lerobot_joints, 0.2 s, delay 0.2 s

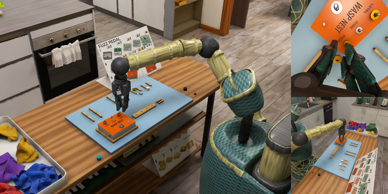R joints 130 9 78 89 -51 -87 -41, 631 184 118, 0 -1 -100, 90 44 0, 19. Torso joints 281. Base. Camera -418 999 1080, 60 -56 -57, -68 -73 0
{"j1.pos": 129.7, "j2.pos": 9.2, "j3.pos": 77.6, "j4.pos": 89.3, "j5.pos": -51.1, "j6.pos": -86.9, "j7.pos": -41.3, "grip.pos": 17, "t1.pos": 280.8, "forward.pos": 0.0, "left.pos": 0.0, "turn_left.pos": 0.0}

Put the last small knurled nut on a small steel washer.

{"j1.pos": 124.5, "j2.pos": 3.3, "j3.pos": 84.9, "j4.pos": 84.8, "j5.pos": -55.3, "j6.pos": -90.8, "j7.pos": -75.0, "grip.pos": 0, "t1.pos": 281.6, "forward.pos": 0.0, "left.pos": 0.0, "turn_left.pos": 0.0}
